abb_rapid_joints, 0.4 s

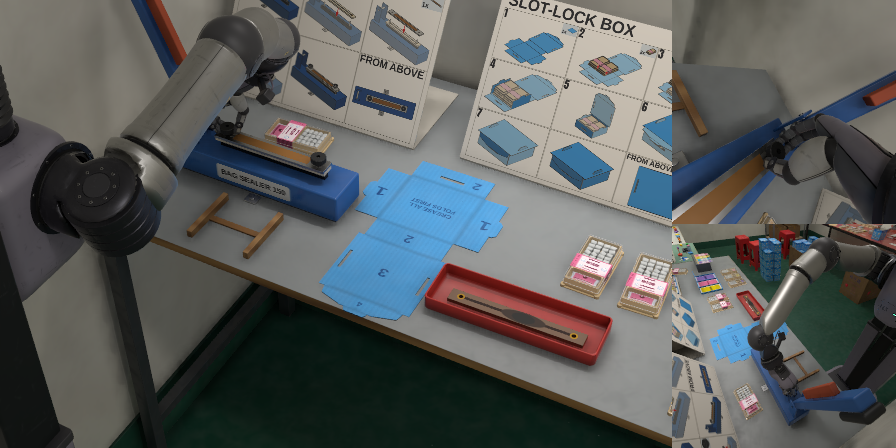R joints 111 3 23 60 17 -60 -109, 546 11 94, 0 0 -100, -29 96 0, 16, tips 16 25 104, 19 56 105, 4 51 104, -8 37 46. Torso joints 771. Camera -685 -938 1239, 64 39 -67, 49 -87 -3
MoveAbsJ [110.5,2.7,22.5,60.0,16.6,-59.9,-109.2], vmax, fine, tool0;
g_MoveTo 16.3;
Set_thumb [15.8,24.5,104.0];
Set_index [18.7,55.7,105.2];
Set_middle [4.3,51.2,104.0];
Set_ring [-8.3,36.6,46.5];
Set_torso [770.8];

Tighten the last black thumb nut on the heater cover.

MoveAbsJ [114.6,4.5,22.1,69.2,20.1,-48.9,-103.3], vmax, fine, tool0;
g_MoveTo 1.2;
Set_thumb [18.1,59.5,86.0];
Set_index [17.0,36.4,97.7];
Set_middle [4.4,40.4,98.9];
Set_ring [-8.2,36.2,46.9];
